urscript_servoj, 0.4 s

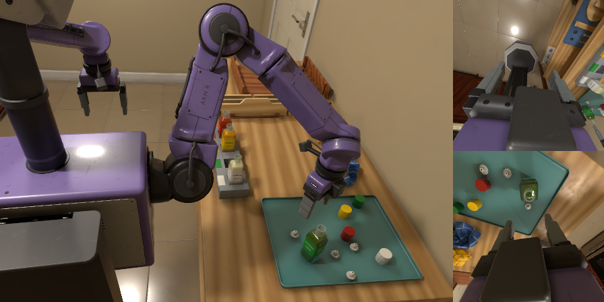R joints 154 9 -97 127 52 -62 45, 66 -570 174, 2 1 -100, -50 86 0, 66. L joints 155 -6 45 93 7 -78 72, 421 -41 249, 0 0 -100, 0 -100 0, 94. Torso joints 760. Base. Camera -415 -202 801, 74 -19 -65, -18 -98 8
servoj([2.6905, 0.1648, -1.6860, 2.2237, 0.9152, -1.0809, 0.7925]) # right
rq_move(77) # right
servoj([2.7052, -0.0989, 0.7849, 1.6153, 0.1267, -1.3655, 1.2532]) # left
rq_move(0) # left
set_torso([0.760])
set_base([0.000, 0.000, 0.0000])

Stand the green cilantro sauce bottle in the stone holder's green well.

servoj([2.6930, 0.3000, -1.7755, 2.1755, 0.9523, -1.0435, 0.7570]) # right
servoj([2.7040, -0.0994, 0.7842, 1.6129, 0.1272, -1.3679, 1.2533]) # left
